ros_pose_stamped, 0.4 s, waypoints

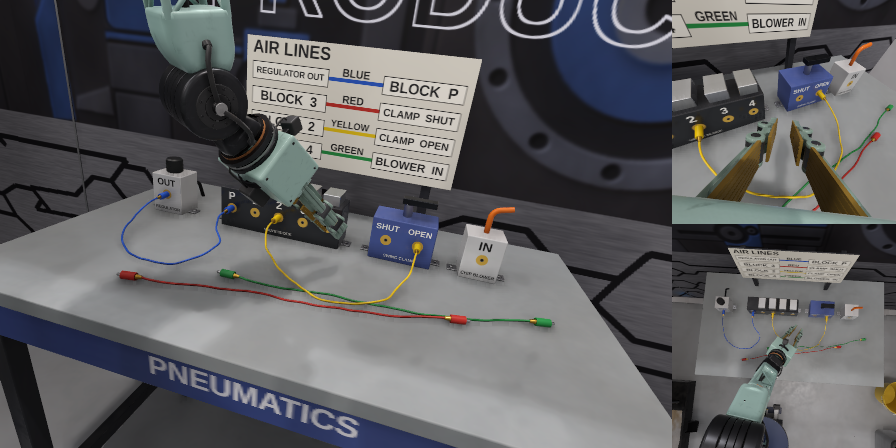R 920 -229 967, 65 -37 -66, -51 -86 -2, 27. Camera 271 -383 1241, 90 20 -38, 26 -96 11
pose: {position: {x: 0.9196, y: -0.2287, z: 0.9671}, orientation: {x: 0.878, y: -0.244, z: 0.399, w: 0.102}}
gripper: {position: 0.0267}

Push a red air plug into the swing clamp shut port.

pose: {position: {x: 0.8809, y: -0.3583, z: 0.9600}, orientation: {x: 0.796, y: -0.439, z: 0.365, w: 0.201}}
